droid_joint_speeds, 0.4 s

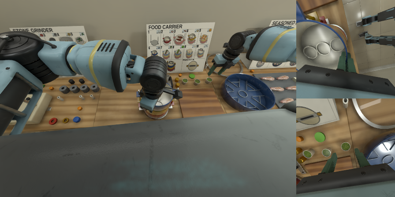R joints 115 54 -116 68 101 -70 14, 556 -474 92, 0 0 -100, -4 -100 0, 55. L joints 111 7 -97 111 88 -84 -17, 335 -41 150, 0 0 -100, -86 52 0, 3. Torso joints 457. Base. Head -6 60. Camera 148 -7 556, 49 -5 -87, -10 -99 0

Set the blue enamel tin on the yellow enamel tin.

[0.00, 0.00, 0.00, 0.00, 0.00, 0.00, 0.00, 0.50, -0.03, 0.00, -0.02, 0.00, -0.03, 0.02, 0.01, 1.00, 0.000, 0.000, 0.000, 0.000, 0.00, 0.00]
